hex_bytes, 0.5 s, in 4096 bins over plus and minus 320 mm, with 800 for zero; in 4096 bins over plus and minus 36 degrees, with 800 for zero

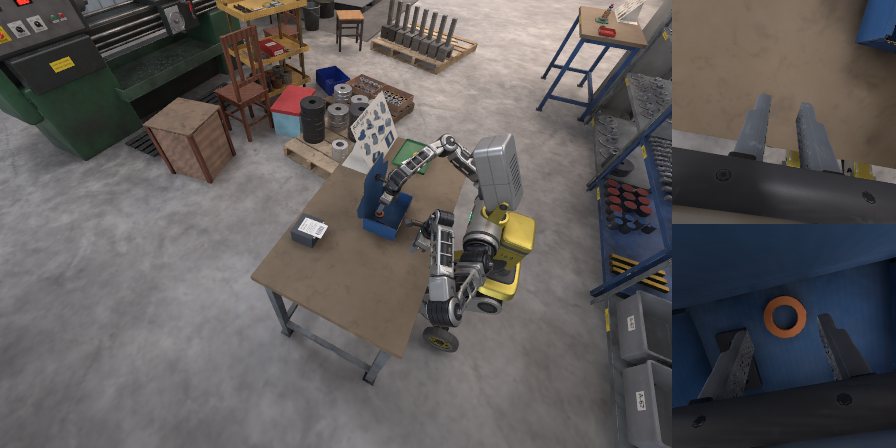R 238 1011 888, -18 98 9, 47 0 88, 58. L 317 917 594, -21 97 11, 46 0 89, 24. Base. Camera 1081, 1 79 61, 100 -2 0

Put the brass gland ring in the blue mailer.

8209E46A27B3811993541800800800800800800C75800800800
